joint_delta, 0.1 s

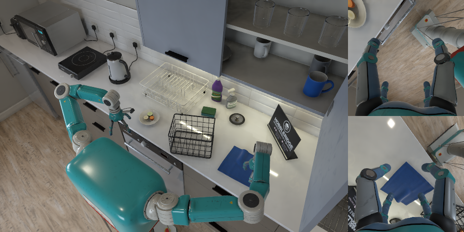R joints 78 77 -77 83 -81 85 110, 498 -452 148, 1 0 -100, -4 100 0, 85, tips 0 -49 123, 50 0 123, 0 50 123, -50 0 123. L joints 83 87 -52 141 -63 94 -14, 270 278 245, 0 0 -100, 0 -100 0, 126, tips 0 73 123, 73 0 123, 0 -73 123, -73 0 123. Torso joints 519. Camera -227 -597 1326, 50 46 -74, 62 -78 -6

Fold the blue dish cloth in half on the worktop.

R481445496422496480459482t500507500i488500500m500488500r512500500
